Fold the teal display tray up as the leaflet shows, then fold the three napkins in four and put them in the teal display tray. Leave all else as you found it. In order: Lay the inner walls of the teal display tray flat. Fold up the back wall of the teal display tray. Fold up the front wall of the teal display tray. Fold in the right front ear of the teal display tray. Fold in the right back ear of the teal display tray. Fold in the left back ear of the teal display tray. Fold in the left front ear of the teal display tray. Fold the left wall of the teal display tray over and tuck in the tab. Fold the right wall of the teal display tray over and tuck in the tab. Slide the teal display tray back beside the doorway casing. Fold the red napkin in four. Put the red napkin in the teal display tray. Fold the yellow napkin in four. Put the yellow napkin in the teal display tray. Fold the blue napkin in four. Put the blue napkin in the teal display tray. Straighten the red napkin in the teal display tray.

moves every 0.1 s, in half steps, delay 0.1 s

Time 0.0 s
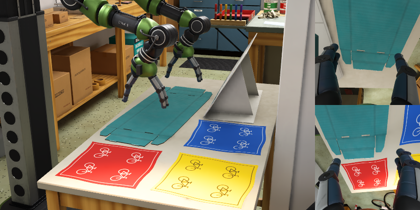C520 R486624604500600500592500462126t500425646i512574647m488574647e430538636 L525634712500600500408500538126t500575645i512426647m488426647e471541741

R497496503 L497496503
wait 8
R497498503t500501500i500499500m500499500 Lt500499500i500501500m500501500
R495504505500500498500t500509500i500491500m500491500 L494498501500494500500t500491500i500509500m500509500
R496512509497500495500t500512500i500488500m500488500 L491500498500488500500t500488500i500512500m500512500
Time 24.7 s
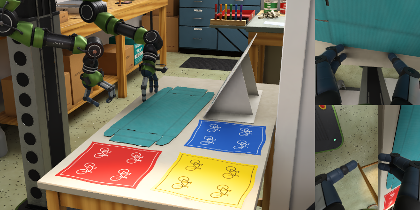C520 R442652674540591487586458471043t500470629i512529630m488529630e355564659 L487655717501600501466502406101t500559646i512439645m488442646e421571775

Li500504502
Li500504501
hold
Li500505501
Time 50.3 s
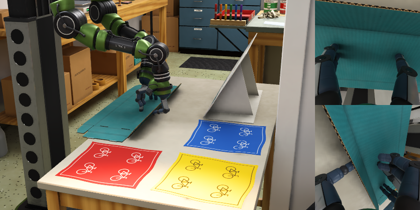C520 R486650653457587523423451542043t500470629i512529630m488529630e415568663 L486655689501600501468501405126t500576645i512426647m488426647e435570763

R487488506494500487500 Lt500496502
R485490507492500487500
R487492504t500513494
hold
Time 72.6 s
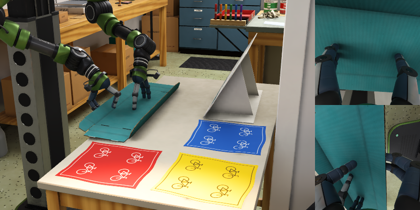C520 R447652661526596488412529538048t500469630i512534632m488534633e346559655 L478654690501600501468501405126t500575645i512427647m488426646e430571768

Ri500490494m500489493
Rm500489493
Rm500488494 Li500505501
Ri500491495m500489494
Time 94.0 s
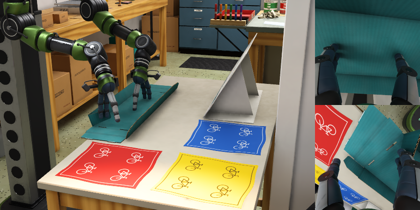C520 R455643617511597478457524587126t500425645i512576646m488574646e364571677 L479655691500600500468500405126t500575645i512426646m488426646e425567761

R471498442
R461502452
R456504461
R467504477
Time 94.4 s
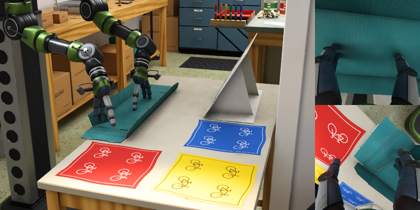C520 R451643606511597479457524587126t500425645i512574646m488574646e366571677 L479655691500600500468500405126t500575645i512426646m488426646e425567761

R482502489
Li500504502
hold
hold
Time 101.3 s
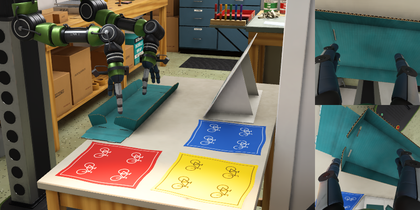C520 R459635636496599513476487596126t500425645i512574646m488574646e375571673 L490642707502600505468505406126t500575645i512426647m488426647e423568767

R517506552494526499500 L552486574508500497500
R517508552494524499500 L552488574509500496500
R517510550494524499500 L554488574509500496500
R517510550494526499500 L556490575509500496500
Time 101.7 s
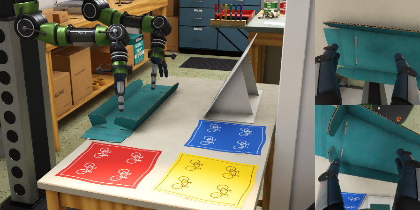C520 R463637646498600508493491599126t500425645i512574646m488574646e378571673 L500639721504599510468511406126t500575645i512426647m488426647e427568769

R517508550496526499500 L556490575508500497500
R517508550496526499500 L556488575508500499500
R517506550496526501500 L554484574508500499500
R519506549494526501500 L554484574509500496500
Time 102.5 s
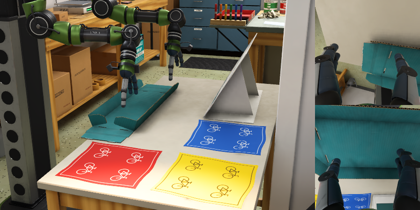C520 R469640662500600502521498598126t500425645i512574646m488574646e386569675 L518635746506598519468520407126t500575645i512426647m488426647e436566771

R514544544498514500500 L562518540
R514552542498512500500 L558540520504500499500
R513554536500512500500 L544556508
R509546527 L523556502
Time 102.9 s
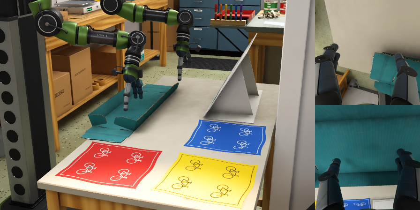C520 R471648669500600500530500595126t500425645i512574646m488574646e393568677 L528640753507598521468522408126t500575645i512426647m488426647e446561772

R502536514 L506546499
R499524504 L496528499
R498518500
R498512500
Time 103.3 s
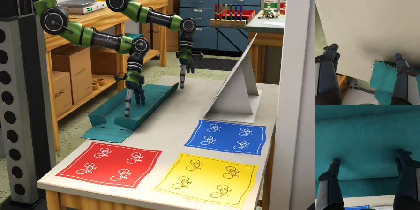C520 R473654672500600501532499595126t500425645i512574646m488574646e398566678 L530647753507597522468523408126t500575645i512426647m488426647e452558771

R498510498
R498510498500500500500m500499500
hold
R496510499
Ri500499501
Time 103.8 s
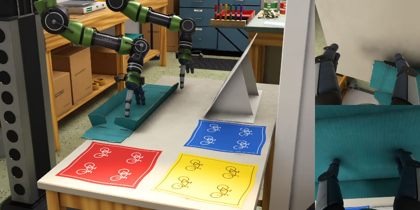C520 R473655672500600500532500595126t500424645i512574646m488575646e399566679 L530647753507597521468523408126t500575645i512426647m488426647e452558771

Rt500502501m500499501
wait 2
Rm500498501
hold
L500496498
Rt500503502
hold
Rm500498501
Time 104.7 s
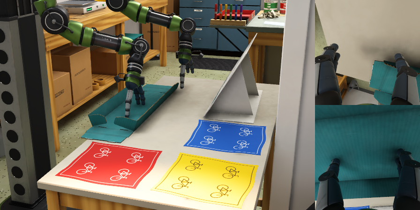C520 R473655672500600500532500595126t500424646i512574647m488575647e399566679 L530647753507597521468523408126t500575645i512426647m488426647e452558771

Rt500503501
hold
Rt500504501 L496498501
Rm500497501 L487498508
L475498519
Ri500498501 L463496523
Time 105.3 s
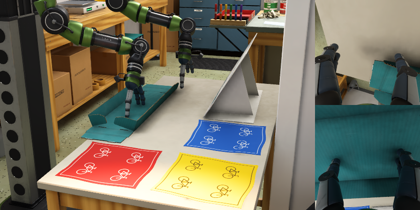C520 R473655672500600500532500595126t500424645i512575647m488575647e399566679 L530647753507597521468523408126t500575645i512426647m488426647e452558771

L453494523
L448490515
Ri500498500 L445486508
L442484496
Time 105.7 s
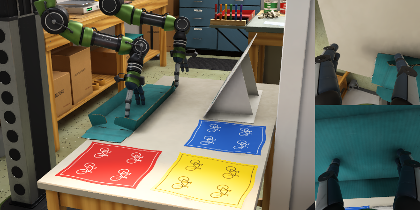C520 R473655672500600501532499595126t500424645i512574647m488574646e399566679 L522646757507597521468522408126t500575645i512426647m488426647e440564774

L443484486
L445488475
Rt500505502i500498501 L452490468
Rm500496501 L458492459
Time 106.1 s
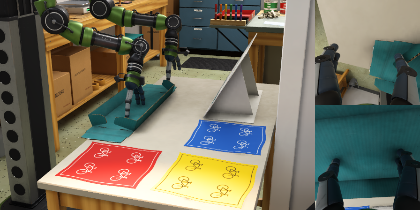C520 R473655672500600500532500595126t500424645i512574646m488574646e399566679 L513644755507597521469523408126t500575645i512426647m488426647e432567774

L465494453
L475498450
L485500450
Ri500497502 L493502450t500501500
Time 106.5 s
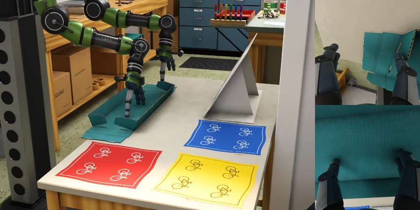C520 R473655672500600500532500595126t500424645i512574646m488574646e399566679 L507643747507597522468523408126t500575645i512426647m488426647e427568773

Rm500496502 L499504451
L504506455
Rt500505502 L509506460
L510506466
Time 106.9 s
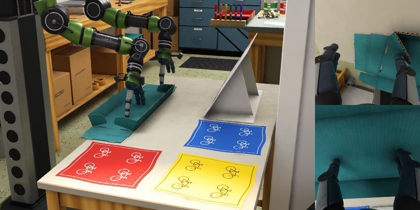C520 R473655672500600500532499595126t500425645i512574647m488574646e399566679 L507644739507597522468523408126t500575646i512426647m488426647e429567770

L513504473
hold
R496510499
L495496507
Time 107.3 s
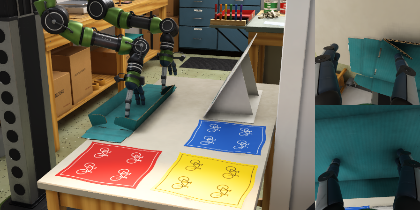C520 R473655672500600501532499595126t500425645i512574647m488574646e399566679 L509645735507597522468523408126t500575646i512426647m488426647e432566769

Rm500495502 L489492520
Ri500496501 L484490535
Rt500505502 L486490547
L491492554
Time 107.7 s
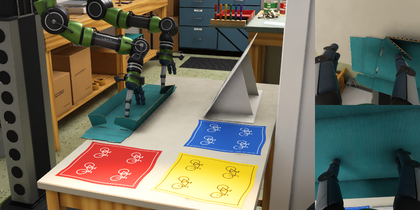C520 R473655672500600501532499595126t500425645i512574647m488574646e399566679 L507643738507597521468522408126t500575646i512426647m488426647e428568771

L500494559
L510496557
L518500556
L529502548
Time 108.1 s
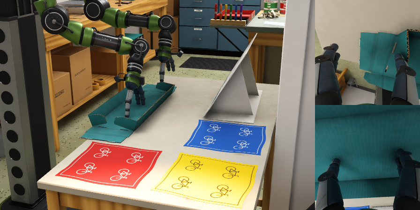C520 R473655672500600500532500595126t500425645i512574646m488574646e399566679 L507643747507597521468522408126t500575646i512426647m488426647e427568773

Rt500506503 L532504541
L516500532
L492496526
L466490528
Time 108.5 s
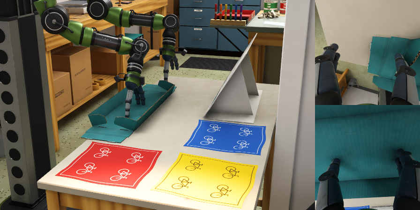C520 R473655672500600500532500595126t500424646i512574646m488574647e399566679 L512643755507597521468522408126t500575646i512426647m488426647e430567774

L449486535
L440484541
Rt500506502 L439482544
L439482544
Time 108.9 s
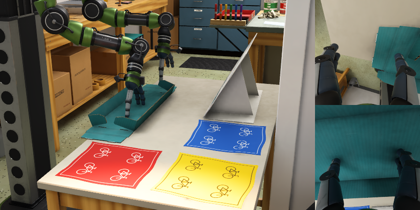C520 R473655672500600500532500595126t500425646i512574646m488574647e399566679 L504641762507597521468522408126t500575646i512426647m488426647e419570777

L439480544
L436482542
L436484542
L433492536
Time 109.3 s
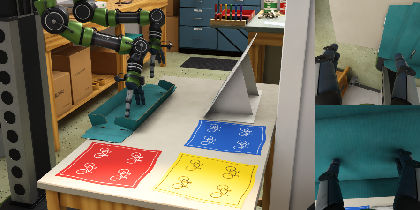C520 R473655672500600500532500595126t500425645i512574646m488574646e399566679 L493638769507597521468522408126t500575646i512426647m488426647e407571779

L430502531
Rt500506502i500496502 L427510523
Rm500495502 L428516517
L445530502
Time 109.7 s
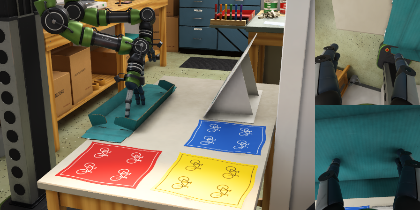C520 R473655672500600500532500595126t500425645i512574646m488574646e399566679 L481638774507597521468522408126t500575646i512426647m488426647e395571779

L467544488
L484548480
L494540481
L498524486
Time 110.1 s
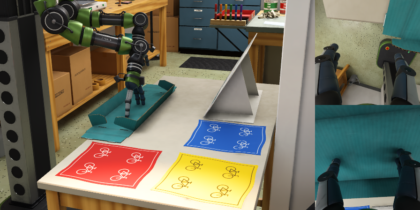C520 R473655672500600500532499595126t500425645i512574647m488574647e399566679 L475645773507597522468523408126t500575646i512426647m488426647e393570780

hold
Rt500506503
hold
hold
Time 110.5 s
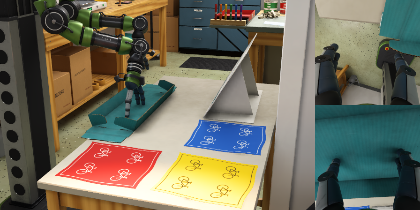C520 R473655672500600500532499595126t500425646i512574647m488574647e399566679 L475647771507597521468523408126t500575646i512426647m488426647e393570780

Rm500494502 L512500500
L527500501
L540496497
Ri500496501m500495502 L545492492
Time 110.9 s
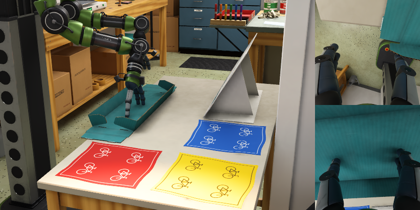C520 R473655672500600500532500595126t500425646i512574647m488574647e399566679 L478647772507597521468523408126t500575646i512426647m488426647e395571780

L549486481
L548484471
L542484460
L534484451
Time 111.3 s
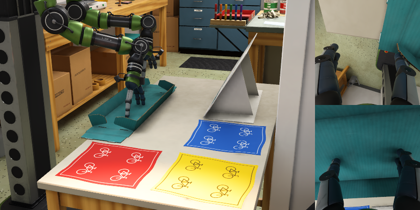C520 R473655672500600500532500595126t500425646i512574646m488574647e399566679 L487645768507597521468523408126t500575646i512426647m488426647e404571779

L523486445t500499500
Rt500507502 L514488443
L502492443
L494494444
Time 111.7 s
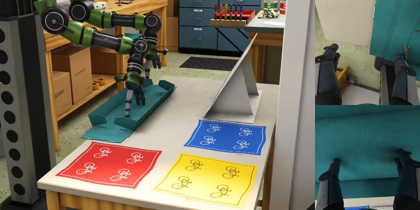C520 R473655672500600500532500595126t500425646i512574646m488574647e399566679 L491643760507597522468523408126t500574646i512426647m488426647e408571779

Rt500506502 L485498448t500501499
L477500453t500502499
L472504458
Ri500496502 L469506463
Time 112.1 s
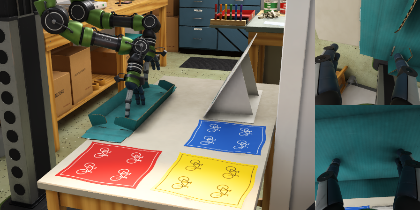C520 R473655672500600501532499595126t500425645i512574646m488574647e399566679 L488643750507597522468523408126t500574645i512426647m488426647e408571778

L468506469
L467506477t500502500
Rt500506503 L469506483
L472506489
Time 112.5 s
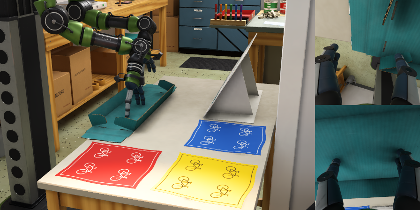C520 R473655672500600501532499595126t500425645i512574647m488574647e399566679 L483644746507597522468523408126t500576645i512426647m488426647e405571779

L482504491
L493500495
L508496501
L521492506t500499500
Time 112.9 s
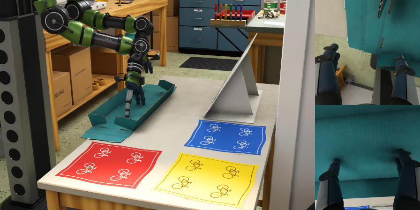C520 R473655672500600500532500595126t500425646i512574647m488574647e399566679 L481644744507597521468523408126t500576645i512426647m488426647e403571780

L533492516
L539492525
L541492535
L536492544
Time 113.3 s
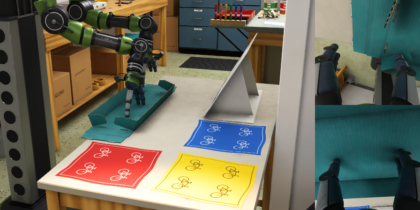C520 R473655672500600500532500595126t500425646i512574647m488574647e399566679 L487643748507597521468522408126t500575646i512426647m488426647e407571778

L527494550
Rt500506502 L518498554
L508502555
L501504553
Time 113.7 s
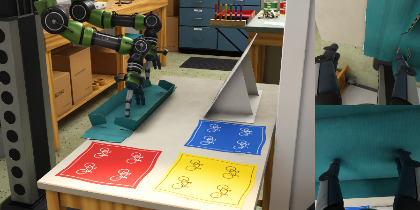C520 R473655672500600500532500595126t500425646i512574647m488574647e399566679 L491642756507598521468522408126t500575646i512426647m488426647e409571778

L497504537
hold
hold
Rm500495502
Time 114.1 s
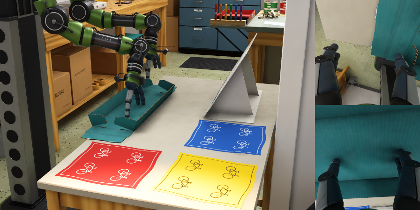C520 R473655672500600500532499595126t500425645i512574647m488574647e399566679 L491643762507597521468522408126t500575646i512426647m488426647e408571779

hold
Lt500496500i500504500m500504500
L498500498502506498500t500488500i500512500m500512500
L496498499504512497500t500488500i500512500
L492498499506522497500t500489500i500511500m500511500
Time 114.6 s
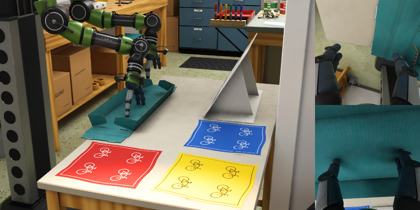C520 R473655672500600500532500595126t500425645i512574647m488574647e399566679 L490643762509597522466524409112t500565646i512436647m488436647e408571779

Ri500496501 L490496500507530495500t500489500i500511500m500511500
L489496498509536494500t500489500i500511500m500511500
L489496498509538492500t500489500i500511500m500511500
L489496498509540494500t500490500i500511500m500511500
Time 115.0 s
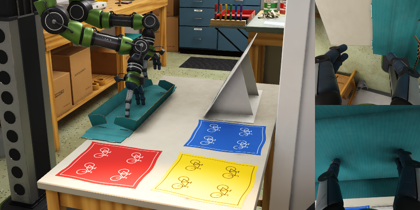C520 R473655672500600500532500595126t500425645i512574646m488574647e399566679 L489643762515596524452528417089t500554646i512447647m488447647e406571779

L487498498509538494500t500489500i500511500m500511500
L489496498511540494500t500497500i500502500m500502500
L489496498511538492500t500486498i500511499m500510499
L489498498509540492500t500499500i500501500m500501500
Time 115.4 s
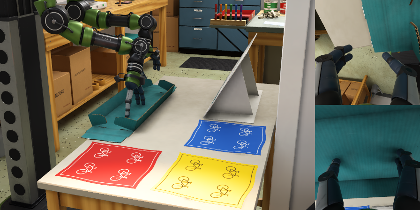C520 R473655672500600500532500595126t500425645i512574646m488574647e399566679 L488642762524594525435535432071t500544646i512457647m488456647e403571780

Rt500505503 L488502500504538491500t500487498i500511499m500511499
L488504502503540491500t500503500i500499500m500499500
Ri500496502 L488504502503540491500m500499500
L488504502503540491500
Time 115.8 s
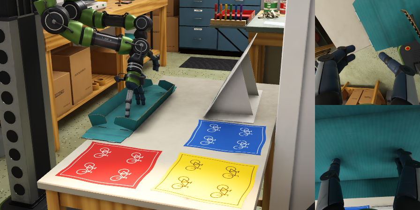C520 R473655672500600500532500595126t500425646i512574646m488574647e399566679 L486643762536591520422541452060t500539645i512462646m488462647e398571781

Rt500506502 L490504502503538491500
L488506502503538491500
L490506502503540491500
Rm500496501 L488506502503540491500
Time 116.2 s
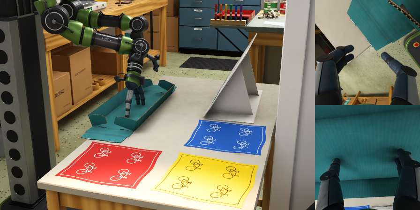C520 R473655672500600500532500595126t500425646i512574647m488574647e399566679 L485644762544589511415545472064t500541645i512460646m488460647e393570782

Rt500505501 L490506502503540491500
L490504502503538491500
L490504502503538491500
L490504502503538491500
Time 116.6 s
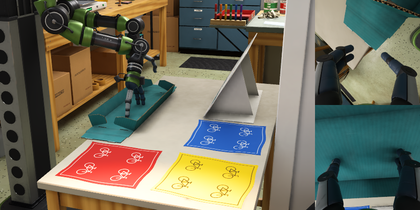C520 R473655672500600501532499595126t500425645i512574647m488574646e399566679 L484644763549587503414549491064t500541645i512460646m488460647e390570783

L490508502503540491500
Rm500496502 L492520499503538491500
Rt500505503 L495534497502538489500
L501550494501536492500
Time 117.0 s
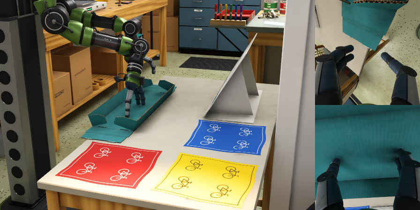C520 R473655672500600501532499595126t500425645i512574647m488574646e399566679 L482646763553584492416554511064t500541645i512460646m488460647e386569783

L508558490499534492500
L528546485499524496500
L543528480
Ri500497501 L549510479
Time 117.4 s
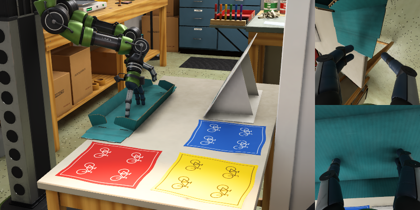C520 R473655672500600500532500595126t500425646i512574647m488574647e399566679 L486656760554582482422557526064t500541645i512460646m488460647e391570782

L540504483
L523500490500500500500
hold
hold
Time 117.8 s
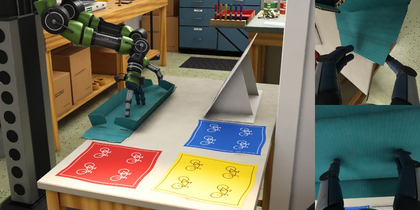C520 R473655672500600500532500595126t500425646i512574647m488574647e399566679 L491656758554582481422557527064t500541645i512460646m488460647e396571781

Rt500506501
hold
hold
L500496500
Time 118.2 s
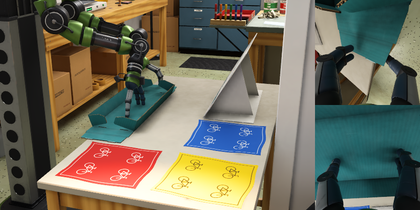C520 R473655672500600501532499595126t500425645i512574647m488574647e399566679 L491656758554582481422557527064t500541645i512460646m488460647e396571781

L500490500
Rm500496501 L500482500
Rt500505503 L500476500
L500470498
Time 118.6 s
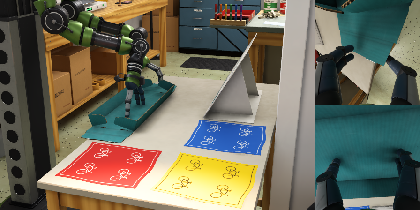C520 R473655672500600501532499595126t500425645i512574646m488574646e399566679 L492654758554582481422557527064t500542645i512460646m488460647e396571781

L500466498t500499500
L499460496
L499458494t500498501
L496454491
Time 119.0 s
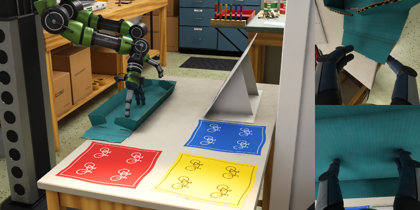C520 R473655672500600500532500595126t500425646i512574647m488574646e399566679 L492648758554582481422557527065t500543645i512460646m488460647e394570782

L496450487
L494448481t500497500
Rm500497502 L492452477501500504500
L491456471t500496499
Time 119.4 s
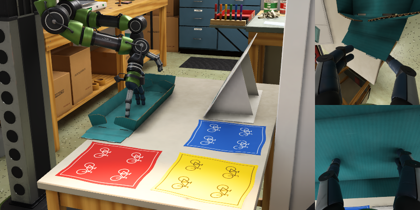C520 R473655672500600500532500595126t500425646i512574647m488574646e399566679 L491639755554582482422557527065t500542646i512460646m488460647e392570783

L490458467503500506500
L487462462503500506500
L487466460501500506500
L486470456501500506500
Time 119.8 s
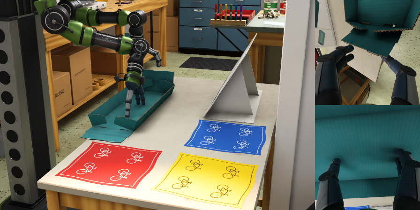C520 R473655672500600500532500595126t500425646i512574647m488574647e399566679 L489633750552584483421554527062t500540645i512460646m488460647e393570783

Rt500505502 L486476454501500506500
L483482450501500506500t500499500
L483488450501500506500
L484492454t500500501
